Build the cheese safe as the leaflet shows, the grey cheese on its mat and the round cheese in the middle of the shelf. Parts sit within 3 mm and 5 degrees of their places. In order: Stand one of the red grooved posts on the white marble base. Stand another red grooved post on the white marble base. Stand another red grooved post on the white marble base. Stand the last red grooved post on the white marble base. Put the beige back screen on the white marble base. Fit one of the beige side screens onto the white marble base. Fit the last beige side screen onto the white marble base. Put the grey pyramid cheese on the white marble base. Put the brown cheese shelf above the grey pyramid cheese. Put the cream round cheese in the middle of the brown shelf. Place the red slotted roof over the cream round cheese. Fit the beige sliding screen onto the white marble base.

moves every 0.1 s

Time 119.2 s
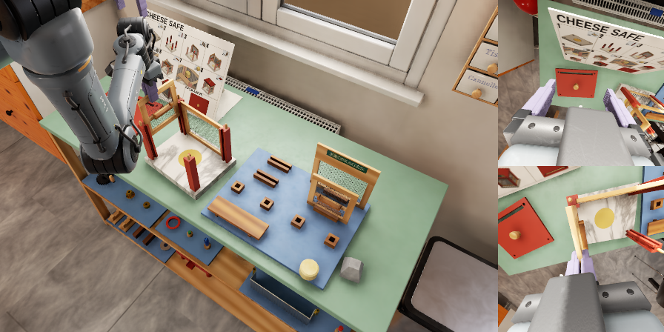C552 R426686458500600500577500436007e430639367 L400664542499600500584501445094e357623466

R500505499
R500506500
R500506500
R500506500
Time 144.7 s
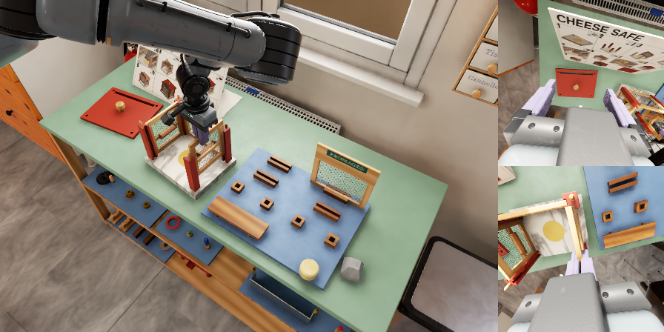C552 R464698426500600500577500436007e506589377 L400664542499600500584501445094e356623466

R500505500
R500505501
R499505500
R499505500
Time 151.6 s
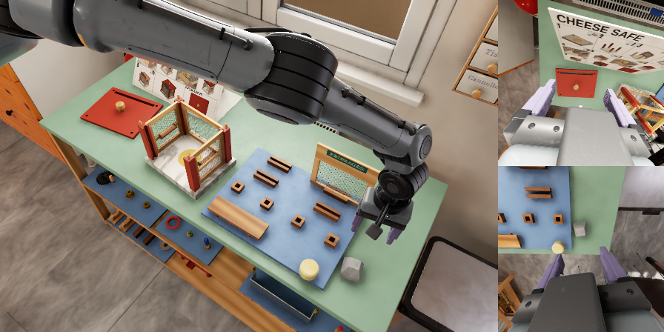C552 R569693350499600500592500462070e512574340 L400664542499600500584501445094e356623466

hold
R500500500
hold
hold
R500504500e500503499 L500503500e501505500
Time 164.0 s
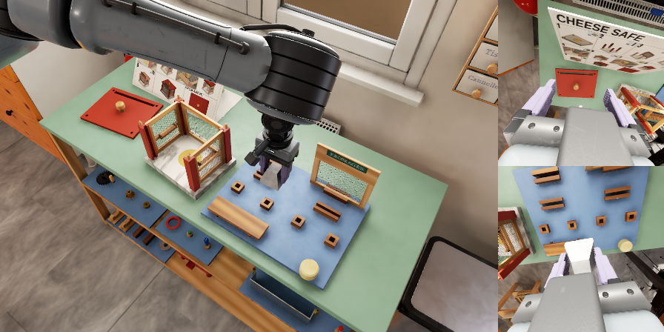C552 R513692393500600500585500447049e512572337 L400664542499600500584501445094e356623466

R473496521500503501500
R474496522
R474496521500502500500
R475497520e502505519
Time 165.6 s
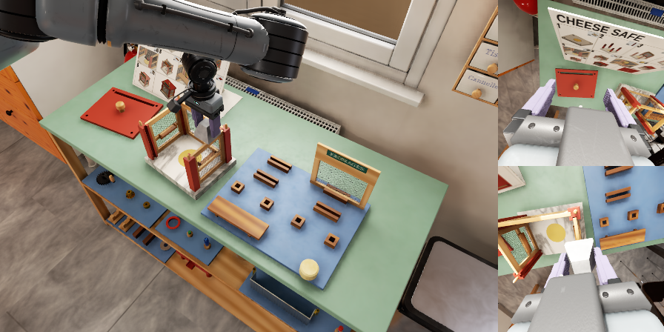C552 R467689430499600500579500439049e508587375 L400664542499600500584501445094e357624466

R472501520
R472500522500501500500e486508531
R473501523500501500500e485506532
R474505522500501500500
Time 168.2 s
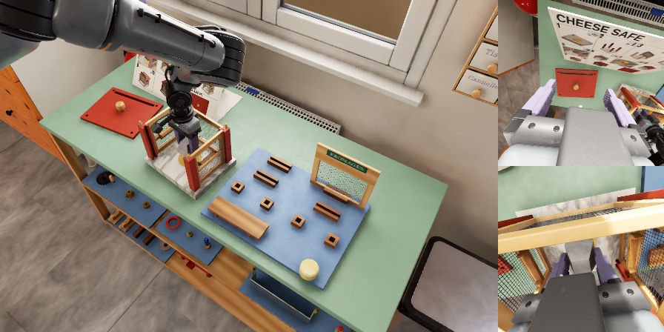C552 R449727445500600500578500437049e483609398 L400664542499600500584501445094e356624466

R499519500
R499514500
R500510499
R500505500
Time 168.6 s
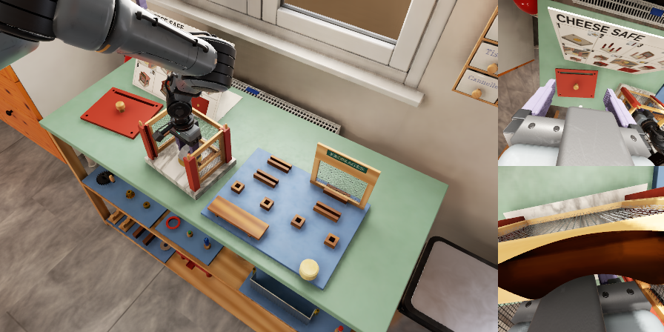C552 R448734445500600500578500437049e479612399 L400664542499600500584501445094e356624466

hold
hold
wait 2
R500500500
R500502501499501500500
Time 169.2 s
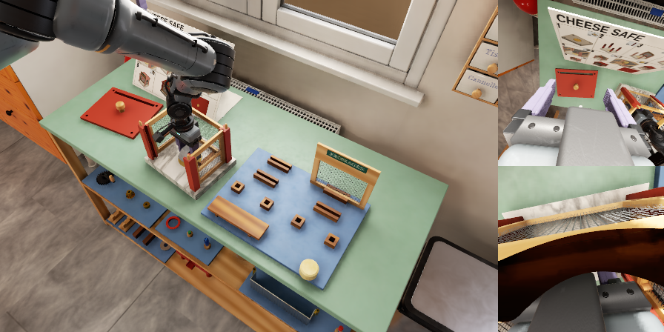C552 R448734445500600501578500437049e478612399 L400664542499600500584501445094e356624466

R499503501
hold
R500500500
hold
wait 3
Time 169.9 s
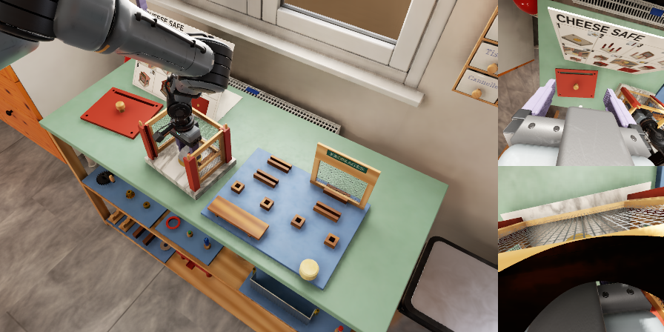C552 R448735446500600500577500436049e477613399 L400664542499600500584501445094e356624466

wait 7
R500500500500500500518
hold
hold
hold
hold
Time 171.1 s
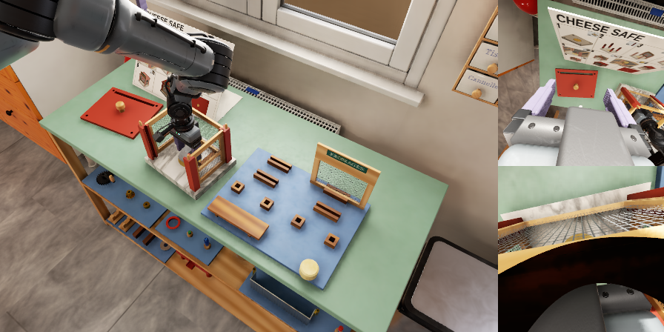C552 R448735446500600500577500436067e477613399 L400664542499600500584501445094e356624466

hold
R499493500
R499485500
R501476500
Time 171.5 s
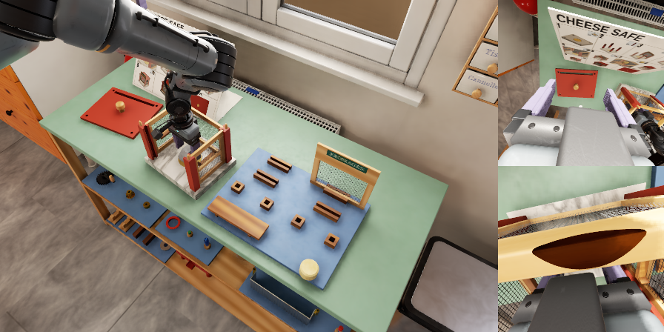C552 R448731445500600500577500436067e479612399 L400664542499600500584501445094e356624466

R502471499
R502473500
R500481500
R500490501
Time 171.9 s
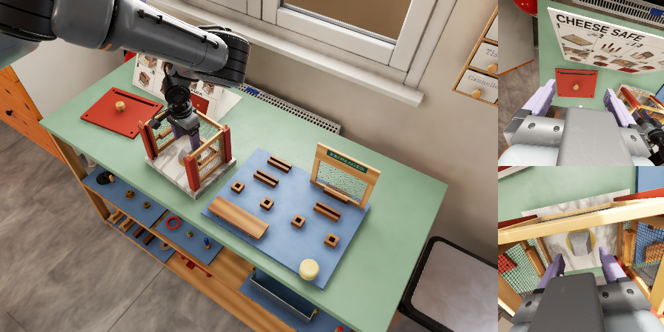C552 R448720445500600500577500436067e486607397 L400664542499600500584501445094e356624466

R500497500
hold
hold
R500495500e503495502
R499489500
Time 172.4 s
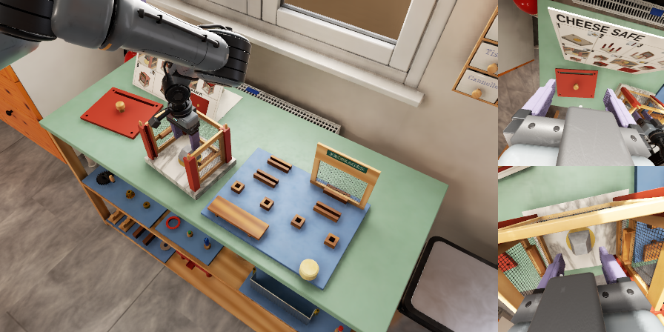C552 R448719445500600500577500436067e486606397 L400664542499600500584501445094e356624466

R500483501
R500479500
R500473501
R500469501
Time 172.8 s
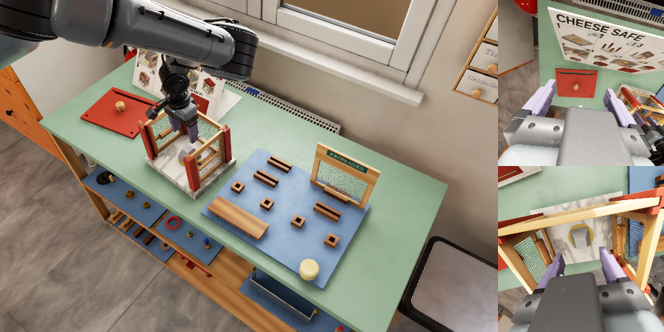C552 R448712445500600500577500436067e490602396 L400664542499600500584501445094e356624466

R501466501500499500500e512484500
R501465500500498500503e512483501
R503466498500497500500e512483499
R504469494499494500500
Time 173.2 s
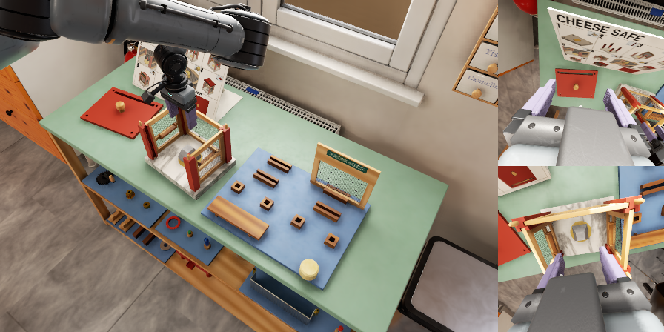C552 R449695445500600501579500438071e496595396 L400664542499600500584501445094e356624466

R509478488499490500500
R512488482500486500500
R514494479500485500500
R513497479500485500500
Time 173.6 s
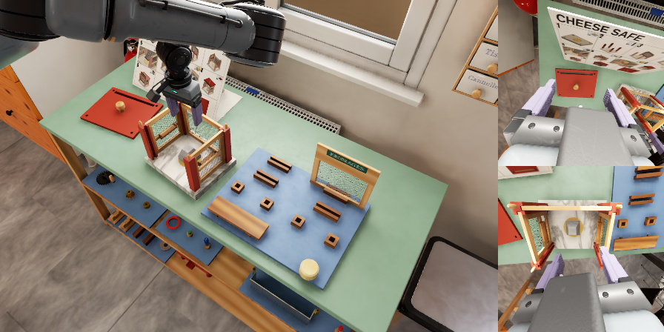C552 R453688439500600500588500452070e502590390 L400664542499600500584501445094e356624466

R513499479500485500500
R515500478499485500500
R515500478499485500500
R514501478500485500503
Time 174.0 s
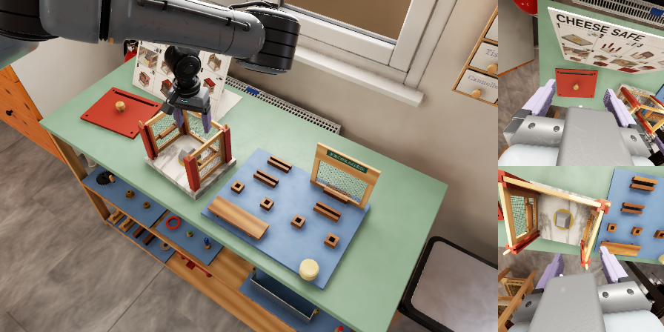C552 R460688429500600500597500476070e506587380 L400664542499600500584501445094e356624466

R513501478500485500500e509491479
R513501479500485501500e508490480
R515500480500485500500
R515499479500485500500
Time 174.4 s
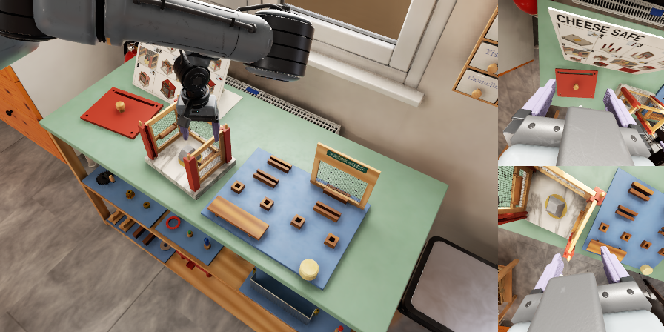C552 R466688420500600500600500499073e510583371 L400664542499600500584501445094e357624466

R514499479500485500500
R514500479500485500500
R515500481500485500500
R515499481500485500500
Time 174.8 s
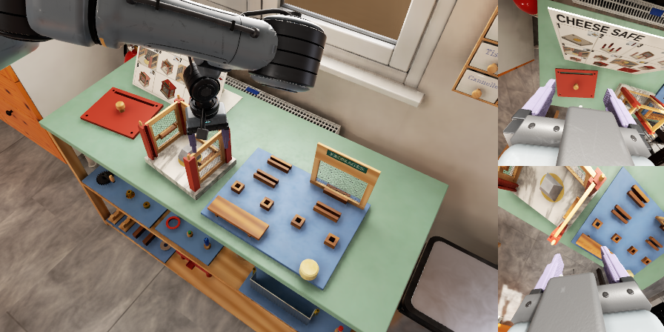C552 R472688411500600500598500519073e512579360 L400664542499600500584501445094e357624466

R514499481500485500500
R514501480500485500500
R515502480500485500500
R514502480500485500503
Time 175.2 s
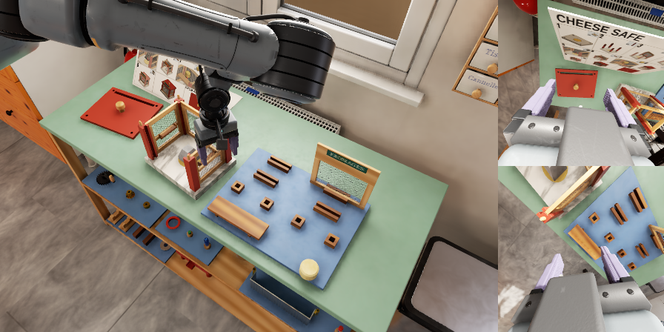C552 R479688402500600500590500544073e513576350 L400664542499600500584501445094e357624466

R513503480500485500500
R513506481500485500500e499492484
R512514482500485500500
R511522486500486500500
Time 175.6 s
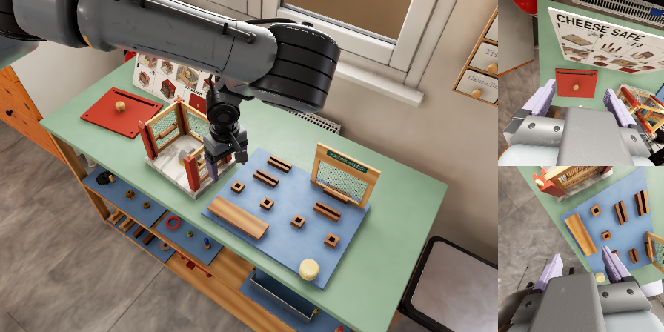C552 R485691394500600500577500563076e513573343 L400664542499600500584501445094e356624466

R507529490500489500500
R504533494500492500500
R503534496500493500500
R504533497500493500500
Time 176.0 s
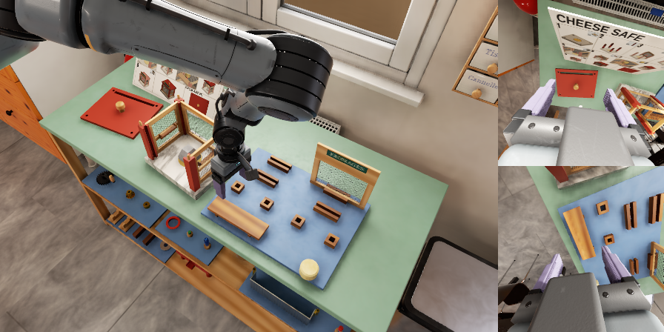C552 R487703390500600500568501573076e512579346 L400664542499600500584501445094e356624466

R505533496500493500500e497516515
R504533496501493499500e496516515
R503529497501494499500
R502524498500495500500
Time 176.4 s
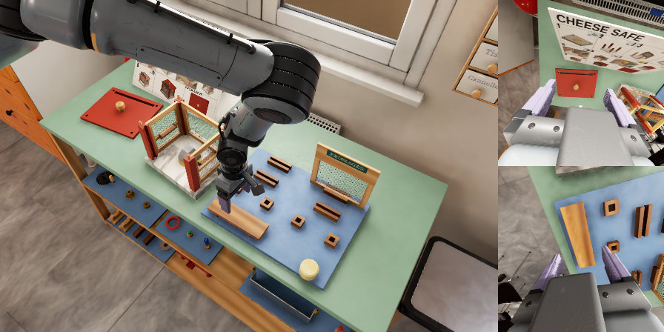C552 R489719389500600500559500580076e510586352 L400664542499600500584501445094e356623466

R502518498500496500500
R501512499
R500506498500499500500
hold
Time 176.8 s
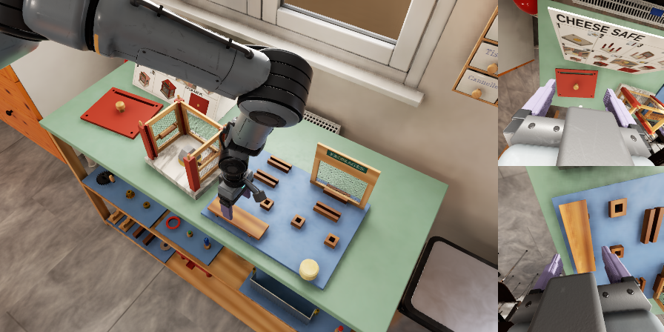C552 R489725388500600500556500583076e508590354 L400664542499600500584501445094e356624466

hold
hold
R500500501
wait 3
R500504500
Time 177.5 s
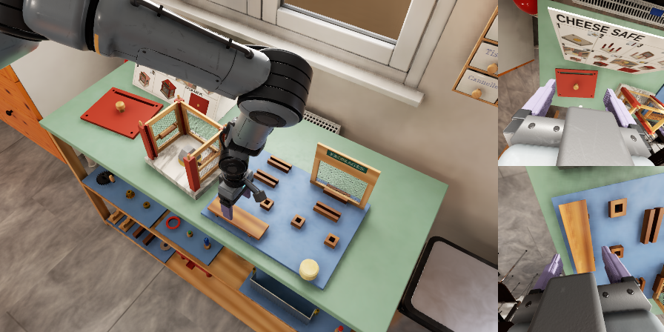C552 R490725388500600500556500583076e508590354 L400664542499600500584501445094e356623466

R500508500500500500497
R500512500
R500516500
R500521499500500500497
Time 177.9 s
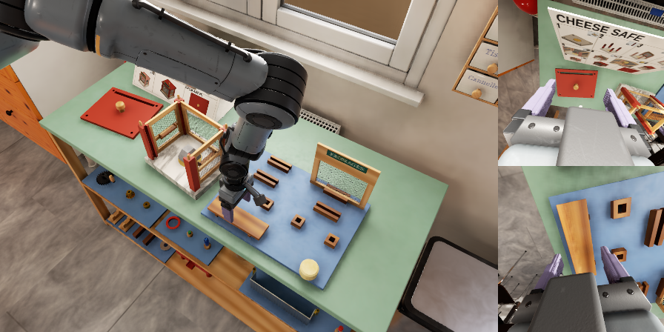C552 R490730388500600500556500583073e507593356 L400664542499600500584501445094e356624466

R501523499500500500495
R501521499
R500517500
R499513501
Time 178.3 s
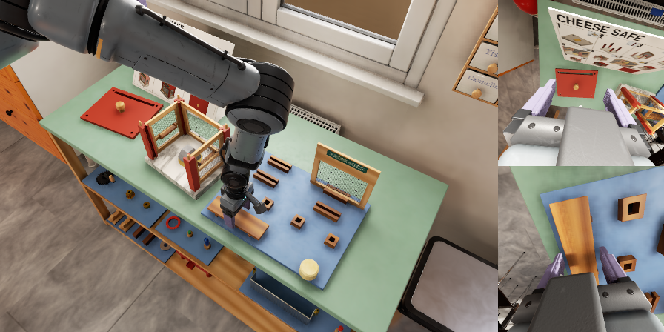C552 R490740388500600500556500583068e503600360 L400664542499600500584501445094e356624466

R499509500
R500504501
R501501500
hold
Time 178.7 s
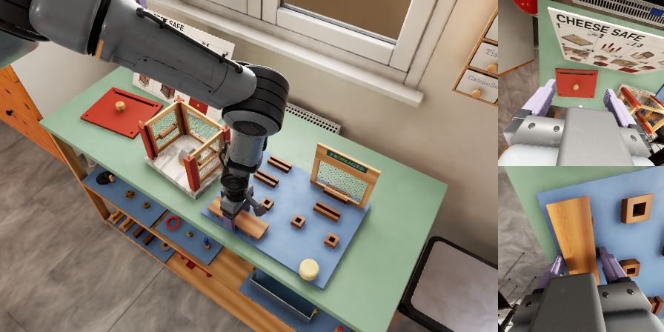C552 R490742388500600500556500583068e501602361 L400664542499600500584501445094e356623466

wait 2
R500500500500500500460
R500500500500500500460
R500500500500500500460
hold
R500500500500500500460
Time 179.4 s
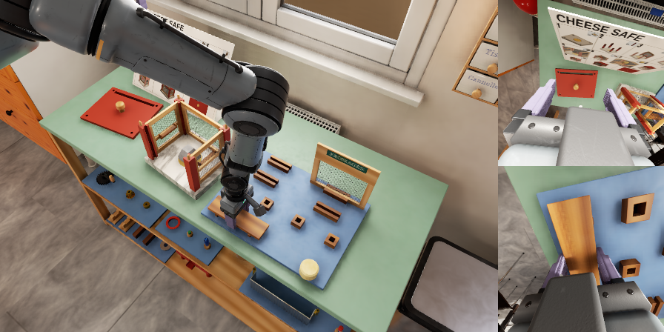C552 R490742388500600500556500583055e501602361 L400664542499600500584501445094e356623466

R500500500500500500460
R500500500500500500490
R500500500500500500490
R500500500500500500490
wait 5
R500496500e503496502
R500492501
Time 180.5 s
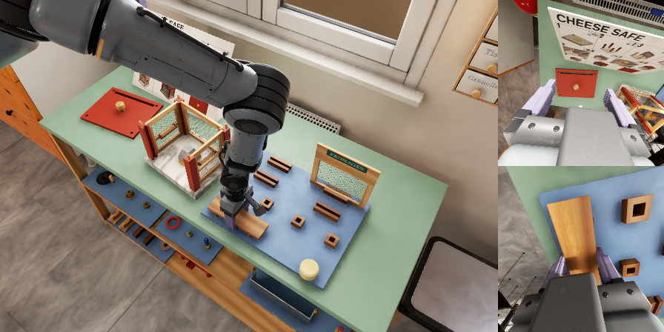C552 R490741388500600500556500583055e502601361 L400664542499600500584501445094e356624466

R501487501
R500484500
R500486500
R500489500
